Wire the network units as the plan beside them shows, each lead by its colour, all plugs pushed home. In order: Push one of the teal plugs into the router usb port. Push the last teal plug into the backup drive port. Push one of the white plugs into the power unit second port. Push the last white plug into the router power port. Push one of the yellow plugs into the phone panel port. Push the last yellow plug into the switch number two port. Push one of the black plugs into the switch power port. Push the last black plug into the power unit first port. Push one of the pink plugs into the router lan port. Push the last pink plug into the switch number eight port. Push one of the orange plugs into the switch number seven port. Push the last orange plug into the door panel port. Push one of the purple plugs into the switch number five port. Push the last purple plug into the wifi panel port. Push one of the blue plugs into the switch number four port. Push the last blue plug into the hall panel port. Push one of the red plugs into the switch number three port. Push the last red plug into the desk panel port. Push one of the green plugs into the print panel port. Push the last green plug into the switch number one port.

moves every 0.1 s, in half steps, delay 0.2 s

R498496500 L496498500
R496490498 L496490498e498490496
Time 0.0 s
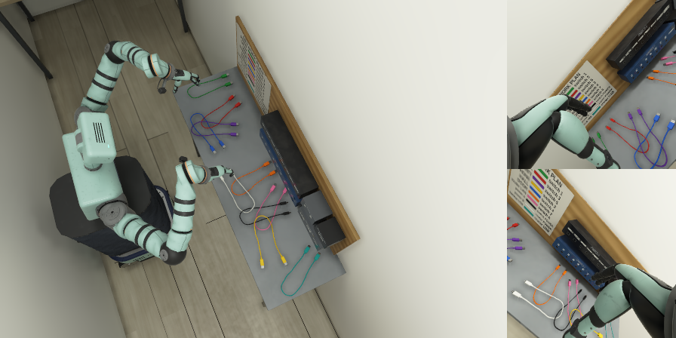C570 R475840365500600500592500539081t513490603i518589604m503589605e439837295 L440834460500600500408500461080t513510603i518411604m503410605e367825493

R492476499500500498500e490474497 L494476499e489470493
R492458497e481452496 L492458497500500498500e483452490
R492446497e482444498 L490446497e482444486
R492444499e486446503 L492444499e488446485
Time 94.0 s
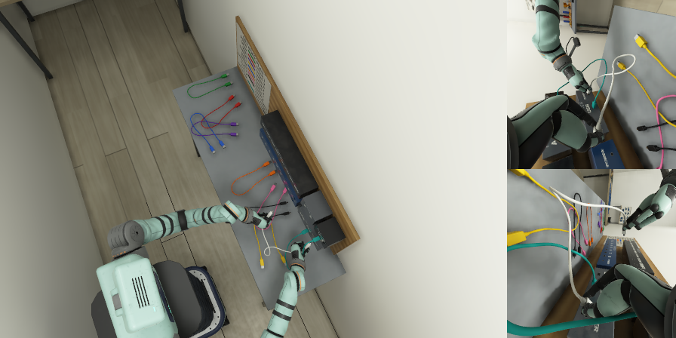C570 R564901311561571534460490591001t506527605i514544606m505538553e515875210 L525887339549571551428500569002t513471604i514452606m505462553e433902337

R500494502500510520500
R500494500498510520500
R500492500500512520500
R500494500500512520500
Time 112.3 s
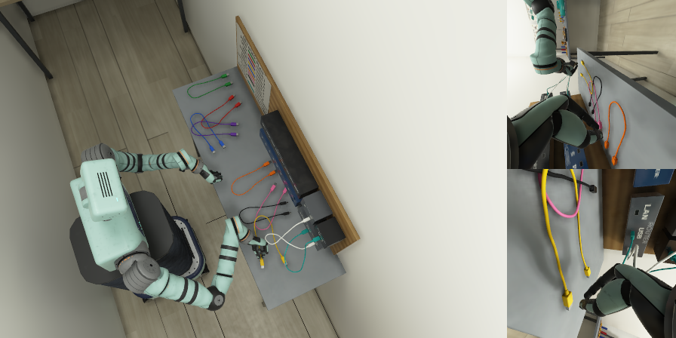C570 R519918304511571430599500516000t513532605i513547605m505536562e471888259 L472906390560571537447500585000t512467604i513453605m505464562e376914406

hold
Rt500494500i499505500
Rt500489500i499511500
Rt500488500i499512500
hold
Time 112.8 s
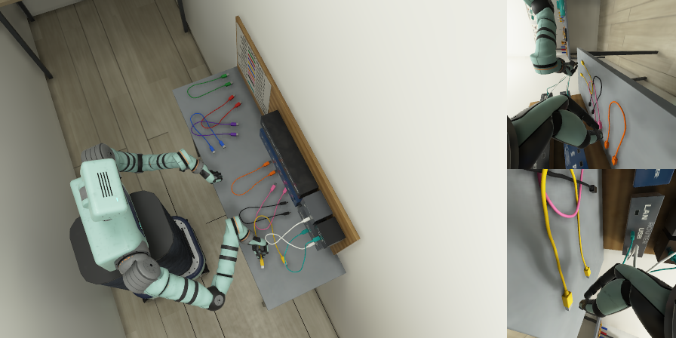C570 R519918304511571430599500516004t513528605i513551605m505536562e471887259 L472906390560571537447500585000t512467604i513453605m505464562e376914406

hold
hold
hold
hold
R500504496
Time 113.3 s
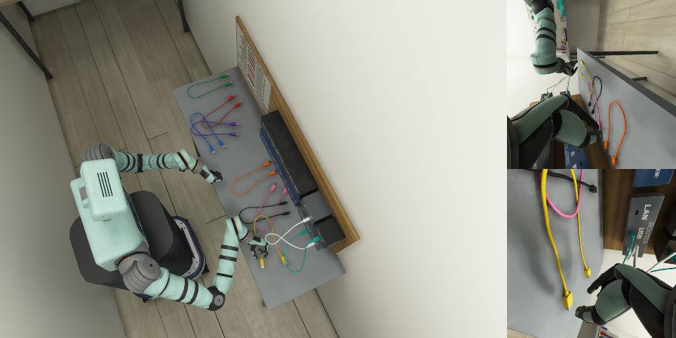C570 R519918304511571430599500516016t513519605i512560605m506536562e471887259 L472906390560571537447500585000t512467604i513453605m505464562e376914406

R501518490
R503528488500502500500
R503530488
R501528488t500506500i500495500
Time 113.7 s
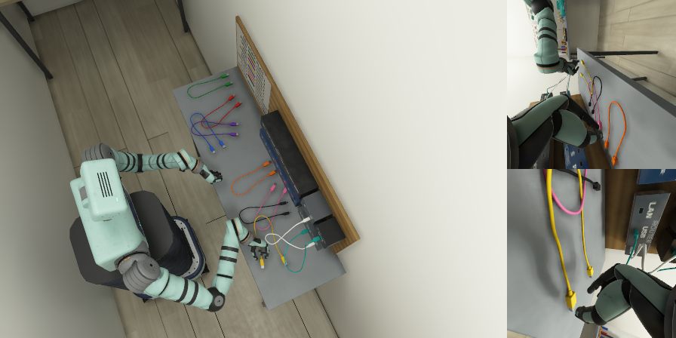C570 R519922302511571430599500516016t513519605i512560605m506536562e471887257 L472906390560571537447500585000t512467604i513453605m505464562e376914406

R501524490
R499516494t500506500i500495500
Rt500506500i500495500
Rt501505500i501495500
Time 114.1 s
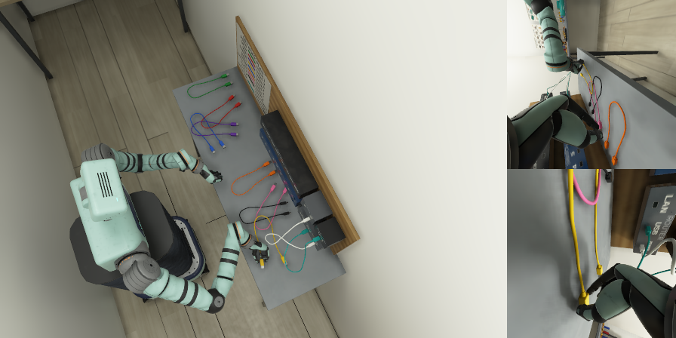C570 R520927300511571430599500515009t512524605i513555605m506536562e471887256 L472906390560571537447500585000t512467604i513453605m505464562e376914406

Rt501506500i501494500
Ri501493500
Rt502510497i502489497m500500499
Rt503519492i504480492m500500497
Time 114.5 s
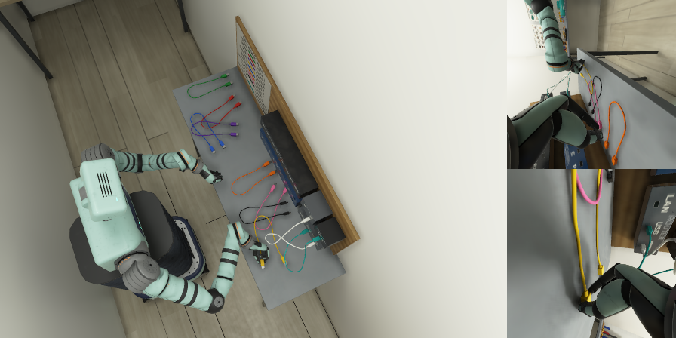C570 R520927300511571430599500515004t512528605i513553606m506536562e471887256 L472906390560571537447500585000t512467604i513453605m505464562e376914406

R498500498t503521491i504479490
Rt502517493i503482492m500500497
Rt502519492i502479490m500500497
Rt503522490i503475488
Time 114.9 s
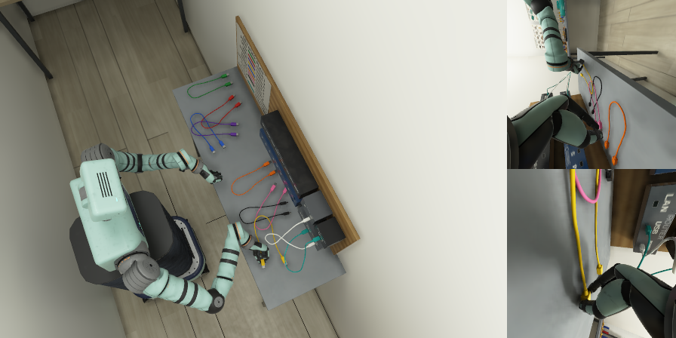C570 R520927300511571430599499515001t513531604i515552606m506537559e471887256 L471906390560571537447500585000t512467604i513453605m505464562e376914406

Rt504523489i504474488m500500497
hold
Rt504524489m500500497
R496486500i505474488
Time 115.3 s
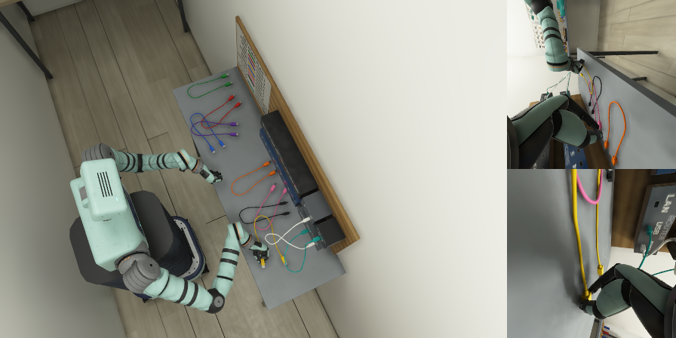C570 R520927300511571430599500515001t512531604i513552605m506537556e471887256 L472906390560571537447500585000t512467604i513453605m505464562e376914406

R494464501500498500500
R484442502500492500500t503517493i504480492m500501498e503488486
R470424505500484500500t502514495i503484494e502484478
R463416508500476500500t502516493i501481492
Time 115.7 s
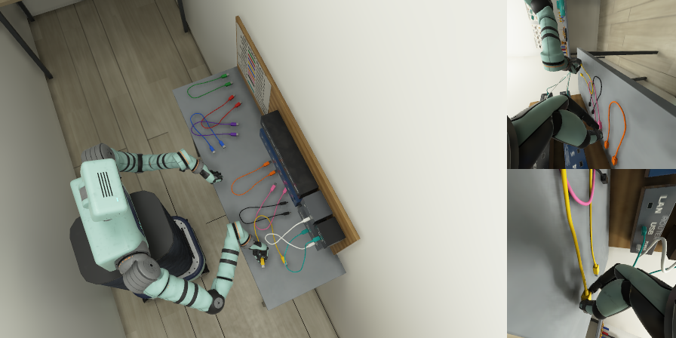C570 R518919301514571431598500520001t512531604i519551606m506537553e471886254 L472906390560571537447500585000t512467604i513453605m505464562e376914406

R459414510500474500500t504519492i497479490
R464420518498472500500t506521491i501476489
R471428529498470500500t507524489i503475488e513486505
R478438542498470500500e522480516
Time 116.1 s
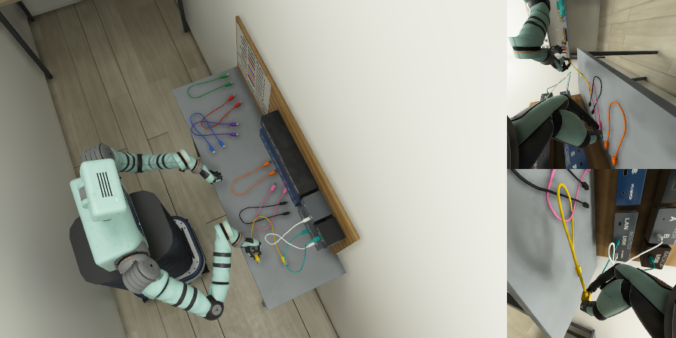C570 R511903303527571435593500538002t511530604i516551605m506538552e471883250 L471906390560571537447500585000t512467604i513453605m505464562e376914406

R488448556500470500500e525476528
R493458565500470500500t505522490i504478490e528474535
R495464569500470500500t504524489i505477489e528472537
R495464571500470500500t503525488i505476488e526472538
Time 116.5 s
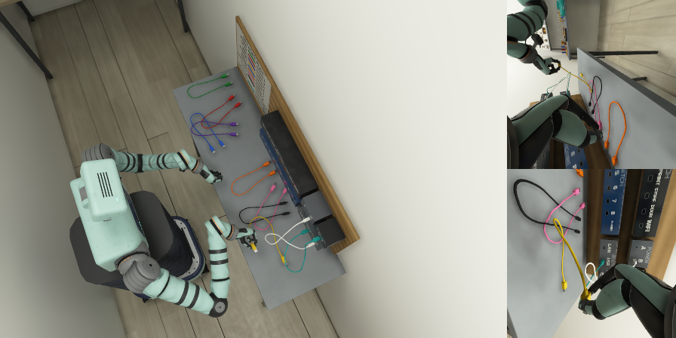C570 R509892315541571442582500558002t514530604i513551605m506538552e476879255 L472906390560571537447500585000t512467604i513453605m505464562e376914406

R497462571500470500500
R499464570500468500500t501525488
R501464568502468500500
R500462562502470500500
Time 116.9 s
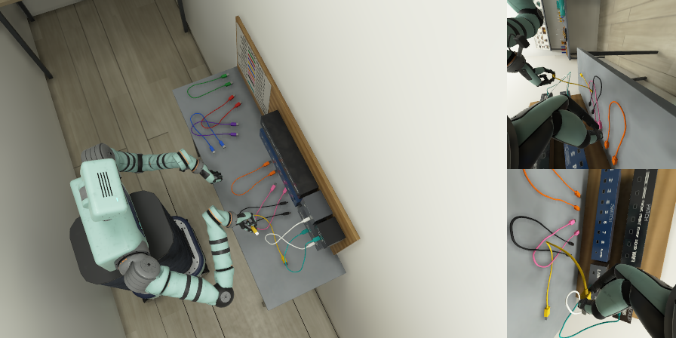C570 R509885331553570453566501575002t515530604i513551605m506538552e481873264 L472906390560571537447500585000t512467604i513453605m505464562e376914406

R500456554502470500500
R498450542502468500500
R499444528502470500500
R498438516500472500500
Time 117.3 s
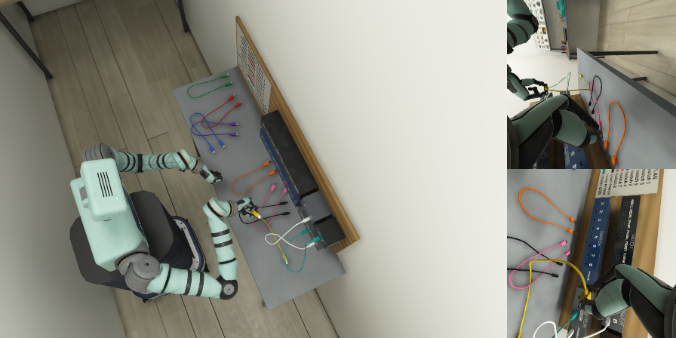C570 R510875344563571468545500589002t515530604i513551605m506538552e485866268 L472906390560571537447500585000t512467604i513453605m505464562e376914406

R497432506500472500500t500521491i504478490
R498430500502472500500t500523490i504476489
R498430496502472500500t501524489i505475488
R498432496500472500500
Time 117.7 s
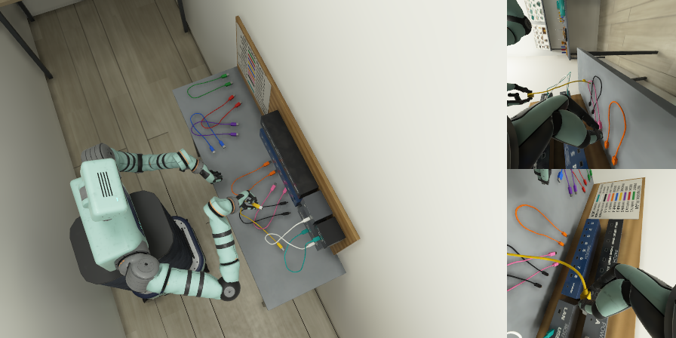C570 R510862346568571481527500596002t514530604i514551605m506538552e486858265 L472906390560571537447500585000t512467604i513453605m505464562e376914406

R500430496500472500500
R500430496500472500500
R500432496500472500500
R500430496500474500500
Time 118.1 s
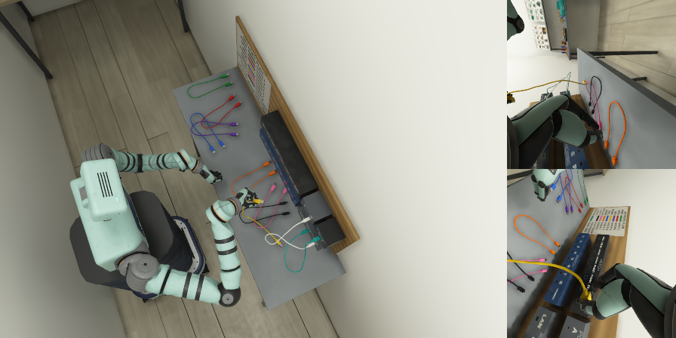C570 R510848346571571496506500600002t513530604i513551605m506538552e487850261 L472906390560571537447500585000t512467604i513453605m505464562e376914406

R498426496500474500500
R498424496500472500500
R498426496500472500500e503476510
R498428498500472500500
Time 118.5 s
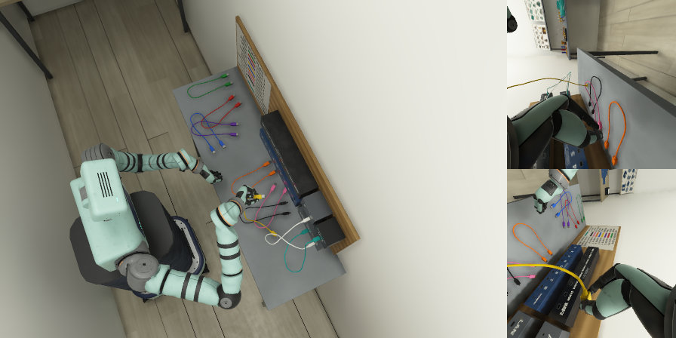C570 R510832345570571510485500599002t513530604i513551605m506538552e487843260 L472906390560571537447500585000t512467604i513453605m505464562e376914406

R498430498500472500500
R498432498500476500500
R496440498502478500500
R494458501502484500500
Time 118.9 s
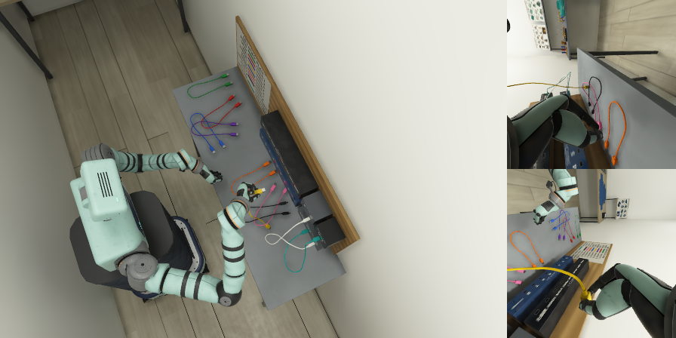C570 R511817345566571524465500594002t513530604i513551605m506538552e488836263 L472906390560571537447500585000t512467604i513453605m505464562e376914406

R496480500
Rt502521491i504478490
Rt501514495i502485494
Rt501510496i502488496
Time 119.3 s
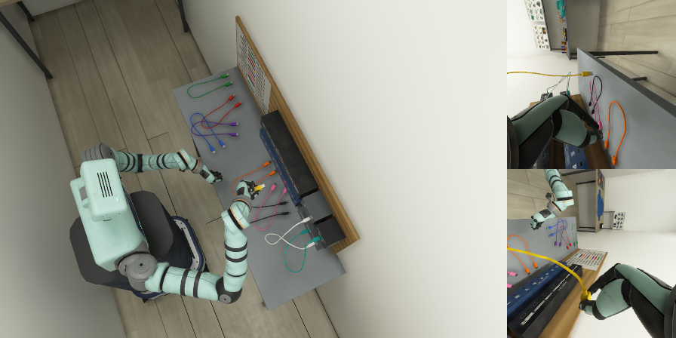C570 R510812345564571530458500591002t513530604i513551605m506538552e488834264 L472906390560571537447500585000t512467604i513453605m505464562e376914406

hold
Rt501511496
hold
hold
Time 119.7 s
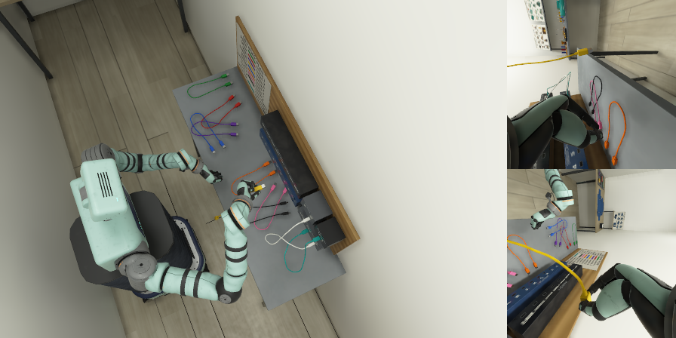C570 R510812345564571530459500591003t512529604i513551605m506538552e488834264 L472906390560571537447500585000t512467604i513453605m505464562e376914406

hold
hold
hold
hold
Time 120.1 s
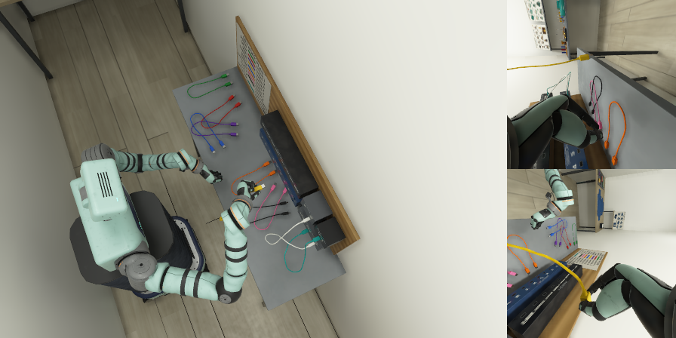C570 R510812345564571529459500591003t512529604i513551605m506538552e488834264 L472906390560571537447500585000t512467604i513453605m505464562e376914406

hold
hold
hold
hold
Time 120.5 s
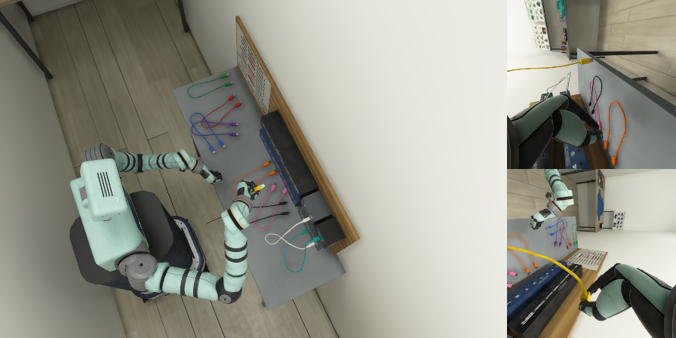C570 R510812345564571529459500591003t512529604i513551605m506538552e488834264 L472906390560571537447500585000t512467604i513453605m505464562e376914406

hold
hold
hold
hold
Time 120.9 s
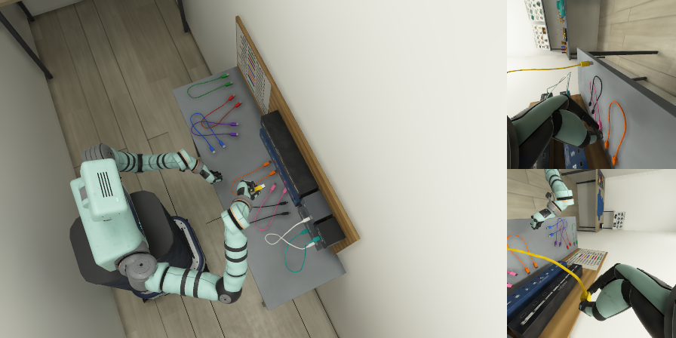C570 R510812345564571529459500591003t512529604i513551605m506538552e488834264 L472906390560571537447500585000t512467604i513453605m505464562e376914406

hold
hold
hold
hold
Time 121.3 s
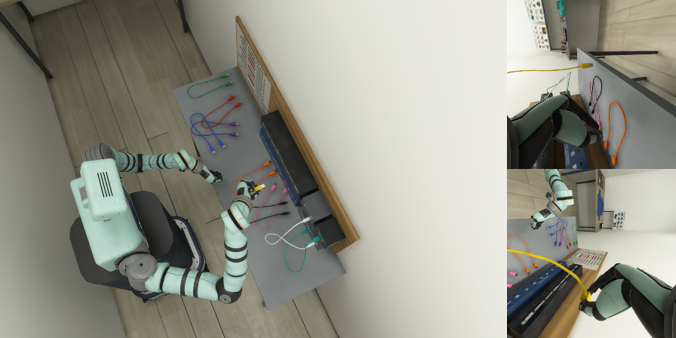C570 R510812345564571529459500591003t512529604i513551605m506538552e488834264 L472906390560571537447500585000t512467604i513453605m505464562e376914406

hold
hold
hold
hold
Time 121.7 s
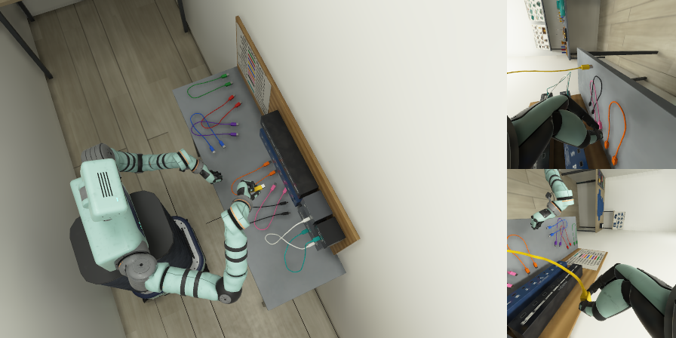C570 R510812345564571529459500591003t512529604i513551605m506538552e488834264 L472906390560571537447500585000t512467604i513453605m505464562e376914406

hold
hold
hold
hold
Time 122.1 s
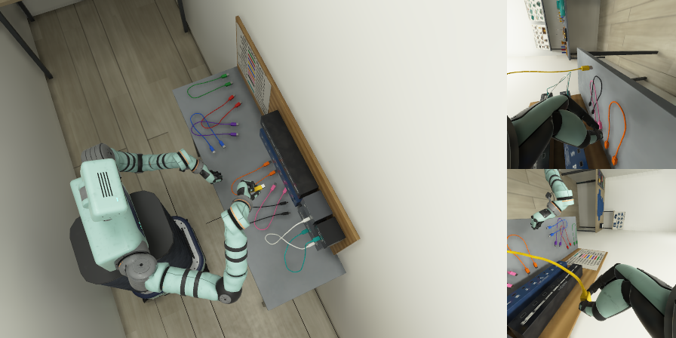C570 R510812345564571529459500591003t512529604i513551605m506538552e488834264 L472906390560571537447500585000t512467604i513453605m505464562e376914406

hold
Rt502512496
hold
R495498515 L495496515
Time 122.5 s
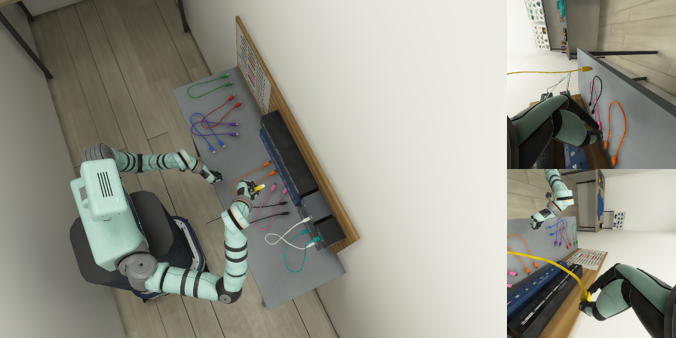C570 R510812345564571529459500591003t512529604i513551605m506538552e488834264 L472906390560571537447500585000t512467604i513453605m505464562e376914406

R492500539 L488496541500502500500
R487500566 L483498568500504500500
R483502586 L481498588500504500500e471482553
R482502596t502513496i502487496e503496584 L480496599500506500500e469478553
